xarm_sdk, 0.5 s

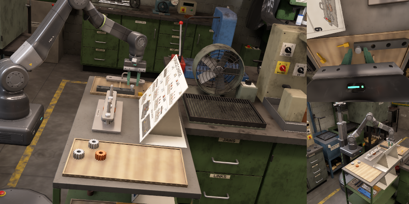R 581 275 70, 0 -1 -100, -100 -1 0, 35. Base. Camera 540 -1416 737, 9 91 -41, 99 -3 13
arm.set_servo_cartesian([580.6, 274.9, 70.0, -180.0, -0.3, -89.6])
arm.set_gripper_position(269)
base.move(0.0, 0.0, 0.0)

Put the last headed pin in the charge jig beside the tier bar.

arm.set_servo_cartesian([580.4, 275.2, 57.6, -180.0, -0.3, -89.6])
base.move(0.1, -0.2, 0.0)
